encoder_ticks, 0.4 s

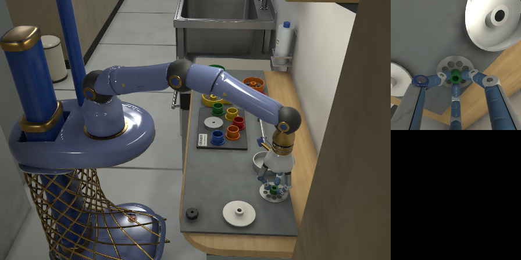R joints 22 64 -4 43 3 74 -29, 646 -250 899, 0 0 -100, 100 8 0, 24, tips 0 -19 147, 17 11 146, -18 10 146. Torso joints 530. Base. Camera 433 -1093 1742, -3 80 -60, 100 4 0
2296,2773,2006,2535,2088,2887,1717,24,0,-19,147,17,11,146,-18,10,146,530,0,0,2048

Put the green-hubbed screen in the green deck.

2296,2778,2007,2540,2088,2877,1717,7,0,-13,144,11,6,143,-11,6,143,530,0,0,2048
